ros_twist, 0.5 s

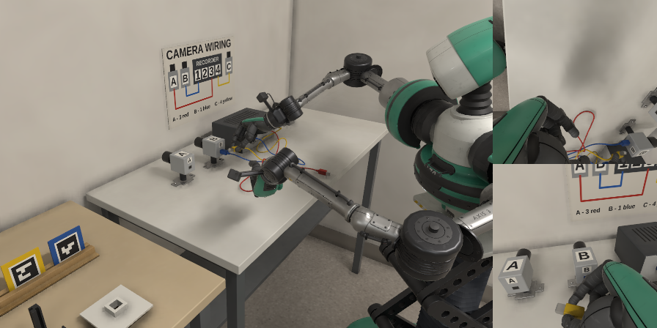R 571 -391 113, 61 22 -77, 35 -94 1, 5, tips 16 33 123, 16 60 124, 7 45 63, -10 42 57, -22 41 51. L 559 -166 133, 9 -100 -2, 6 -1 100, 15, tips 15 -26 124, 15 -68 125, 6 -43 74, -10 -40 66, -22 -40 60. Base. Camera 744 770 612, -16 -89 -43, -98 18 0

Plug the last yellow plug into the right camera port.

right_twist: {linear: {x: -0.001, y: 0.000, z: 0.008}, angular: {x: 0.00, y: 0.00, z: 0.00}}
right_gripper: {position: 0.000}
right_thumb: {thumb_x: 0.000, thumb_y: 0.000, thumb_z: 0.000}
right_index: {index_x: 0.001, index_y: -0.002, index_z: -0.001}
right_middle: {middle_x: 0.000, middle_y: 0.000, middle_z: 0.002}
right_ring: {ring_x: -0.002, ring_y: 0.002, ring_z: -0.003}
right_little: {little_x: 0.000, little_y: 0.000, little_z: 0.000}
left_twist: {linear: {x: 0.000, y: 0.000, z: 0.000}, angular: {x: 0.00, y: 0.00, z: 0.00}}
left_gripper: {position: 0.015}
left_thumb: {thumb_x: 0.000, thumb_y: 0.000, thumb_z: 0.000}
left_index: {index_x: 0.000, index_y: 0.000, index_z: 0.000}
left_middle: {middle_x: 0.000, middle_y: 0.000, middle_z: 0.000}
left_ring: {ring_x: 0.000, ring_y: 0.000, ring_z: 0.000}
left_little: {little_x: 0.000, little_y: 0.000, little_z: 0.000}
cmd_vel: {linear: {x: 0.000, y: 0.000}, angular: {z: 0.000}}
